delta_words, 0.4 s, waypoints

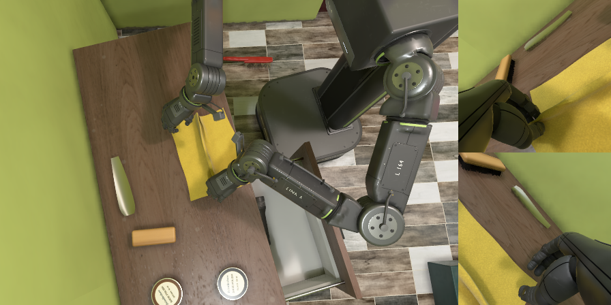R -124 863 268, 1 100 0, -89 1 -45, 22, tips 13 22 104, 17 57 105, 3 57 105, -10 57 102, -23 59 92. L -19 892 108, 0 100 0, 87 0 49, 0, tips 13 -36 102, 17 -48 105, 3 -47 104, -10 -45 102, -24 -46 92. Camera 1719, 1 98 22, 100 -1 0

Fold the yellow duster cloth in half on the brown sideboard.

R right 1 down 16 tipaway 0 close 1t500500501i500500500m500499500r500500500l500500500 L right 0t500493497i500506498m500501499r500500500l500499500
